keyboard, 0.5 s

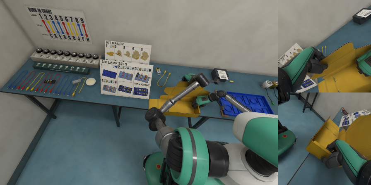R 513 908 501, -1 100 1, -100 -1 4, 3, tips 17 41 122, 19 59 124, 4 59 124, -12 59 121, -28 58 109. L 384 696 564, 0 100 5, -7 5 -100, 0, tips 15 -43 124, 21 -55 125, 4 -57 122, -13 -57 121, -28 -55 108. Base. Camera 1746, 4 82 58, 100 -5 0

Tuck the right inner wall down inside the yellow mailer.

R> r4 w1 x2 thumb -4 -20 15 index 1 11 7 middle -1 7 2 ring 0 2 0 L> middle 1 1 -1 little 2 0 0
